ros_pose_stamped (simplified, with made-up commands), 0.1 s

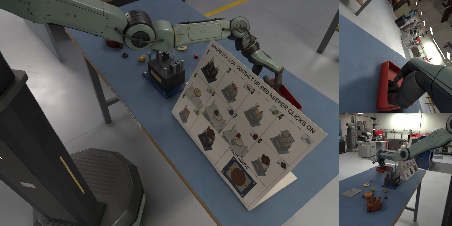R 279 -773 29, -42 -9 -90, 0 -99 11, 23, tips 19 27 149, 20 85 150, 8 53 90, -14 49 79. Base. Camera -461 -545 738, 63 12 -77, 17 -99 -2
pose: {position: {x: 0.2787, y: -0.7731, z: 0.0286}, orientation: {x: 0.975, y: -0.013, z: -0.215, w: 0.051}}
gripper: {position: 0.0229}
thumb: {thumb_x: 0.0194, thumb_y: 0.0270, thumb_z: 0.1485}
index: {index_x: 0.0198, index_y: 0.0855, index_z: 0.1503}
middle: {middle_x: 0.0082, middle_y: 0.0525, middle_z: 0.0895}
ring: {ring_x: -0.0135, ring_y: 0.0486, ring_z: 0.0792}
base: {forward: 0.0000, left: 0.0000, turn_left: 0.000}

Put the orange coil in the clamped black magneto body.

pose: {position: {x: 0.2787, y: -0.7729, z: 0.0376}, orientation: {x: 0.975, y: -0.012, z: -0.215, w: 0.051}}
gripper: {position: 0.0230}
thumb: {thumb_x: 0.0194, thumb_y: 0.0271, thumb_z: 0.1486}
index: {index_x: 0.0198, index_y: 0.0858, index_z: 0.1502}
middle: {middle_x: 0.0082, middle_y: 0.0527, middle_z: 0.0894}
ring: {ring_x: -0.0135, ring_y: 0.0489, ring_z: 0.0792}
base: {forward: -0.0001, left: 0.0000, turn_left: 0.000}
